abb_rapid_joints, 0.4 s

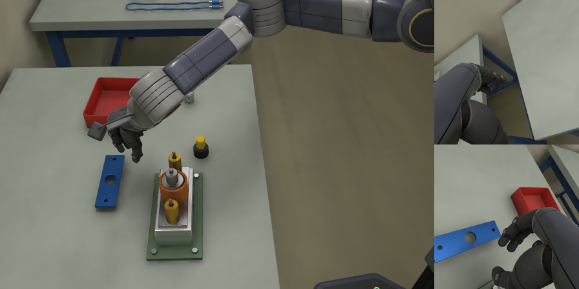R joints 33 79 -92 71 44 -90 101, 612 -276 120, 1 1 -100, 50 -87 0, 28, tips 15 26 124, 24 69 125, 6 69 125, -10 40 65, -21 39 59. L joints 69 61 -48 123 59 -107 25, 413 302 276, 0 0 -100, -100 0 0, 96, tips 15 12 123, 21 -106 124, 4 -106 125, -13 -107 122, -28 -104 102. Torso joints 612. Base. Camera 540 358 760, -12 -69 -71, -98 18 -1
T_ROB_R: MoveAbsJ [33.1,78.7,-92.0,70.7,43.5,-89.9,100.7], vmax, fine, tool0;
T_ROB_R: g_MoveTo 28.2;
T_ROB_R: Set_thumb [15.1,25.8,123.6];
T_ROB_R: Set_index [23.6,68.7,124.7];
T_ROB_R: Set_middle [6.3,69.4,124.6];
T_ROB_R: Set_ring [-9.7,40.2,64.9];
T_ROB_R: Set_little [-21.4,39.1,59.1];
T_ROB_L: MoveAbsJ [68.9,60.8,-47.6,122.9,58.6,-107.3,25.3], vmax, fine, tool0;
T_ROB_L: g_MoveTo 96.0;
T_ROB_L: Set_thumb [15.0,12.0,123.1];
T_ROB_L: Set_index [21.1,-105.7,124.2];
T_ROB_L: Set_middle [4.0,-106.2,125.3];
T_ROB_L: Set_ring [-12.5,-106.9,121.5];
T_ROB_L: Set_little [-28.2,-104.4,102.2];
Set_torso [612.2];
Set_base [0.0,0.0,0.0];

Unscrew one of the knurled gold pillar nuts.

T_ROB_R: MoveAbsJ [24.7,83.7,-90.5,65.2,60.3,-115.0,136.4], vmax, fine, tool0;
T_ROB_R: g_MoveTo 29.0;
T_ROB_R: Set_thumb [15.1,24.6,123.9];
T_ROB_R: Set_index [23.3,69.6,126.0];
T_ROB_R: Set_middle [6.4,69.5,125.7];
T_ROB_R: Set_ring [-9.7,40.3,66.3];
T_ROB_R: Set_little [-20.5,39.1,59.4];
T_ROB_L: MoveAbsJ [69.0,60.6,-47.7,123.1,58.6,-107.3,25.3], vmax, fine, tool0;
Set_torso [613.2];
Set_base [0.2,0.0,0.0];
